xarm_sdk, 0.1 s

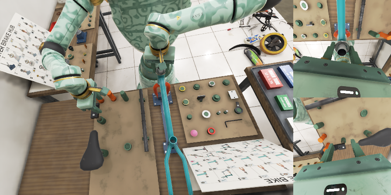R 494 -288 273, 0 0 -100, 100 1 0, 54. L 382 1 296, 0 0 -100, -25 -97 0, 45. Base. Camera 746 -36 787, -44 -7 -90, 10 99 -13
right.set_servo_cartesian([494.4, -287.9, 273.3, -179.9, 0.0, 90.3])
right.set_gripper_position(415)
left.set_servo_cartesian([382.0, 0.9, 296.2, -180.0, 0.0, -14.6])
left.set_gripper_position(345)
base.move(0.0, 0.0, 0.0)

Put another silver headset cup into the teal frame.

left.set_servo_cartesian([382.5, 0.8, 291.7, -180.1, -0.1, -14.6])
left.set_gripper_position(268)
